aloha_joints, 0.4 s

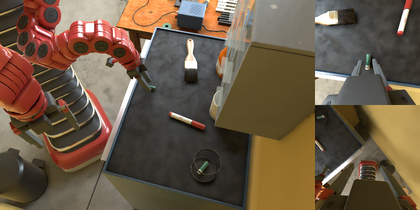R joints 14 36 -24 5 14 -40 40, 626 64 270, 0 0 -100, 0 -100 0, 80. L joints 26 5 -31 33 -74 -34 -11, 463 389 27, 18 29 -94, 84 -54 0, 30. Torso joints 830. Camera 945 165 814, -43 23 -87, 50 86 -2
[0.458, 0.085, -0.534, 0.581, -1.297, -0.585, -0.199, 0.38, 0.242, 0.622, -0.421, 0.084, 0.251, -0.696, 0.704, 1.00, 0.830]

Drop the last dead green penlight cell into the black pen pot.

[0.478, 0.075, -0.525, 0.575, -1.247, -0.578, -0.179, 0.38, 0.241, 0.622, -0.420, 0.083, 0.251, -0.696, 0.704, 1.00, 0.830]
